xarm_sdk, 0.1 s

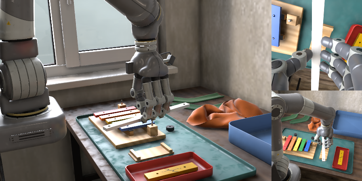R 381 -200 889, 0 0 -100, 23 -97 0, 15, tips 0 -21 175, 30 17 178, 0 17 178, -30 17 178. Camera 22 -1067 1197, 34 91 -25, 93 -36 -5
arm.set_servo_cartesian([380.8, -200.3, 889.1, 179.9, -0.1, 13.2])
arm.set_gripper_position(81)
arm.move_thumb(0.0, -20.6, 175.2)
arm.move_index(30.3, 16.6, 177.9)
arm.move_middle(0.0, 17.2, 177.6)
arm.move_ring(-30.3, 17.5, 177.8)

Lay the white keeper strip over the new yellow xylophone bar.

arm.set_servo_cartesian([384.5, -176.0, 888.4, 180.0, 0.1, 21.8])
arm.set_gripper_position(2)
arm.move_thumb(0.0, -2.2, 167.7)
arm.move_index(30.3, 5.7, 173.9)
arm.move_middle(0.0, 8.5, 174.1)
arm.move_ring(-30.3, 7.9, 174.5)
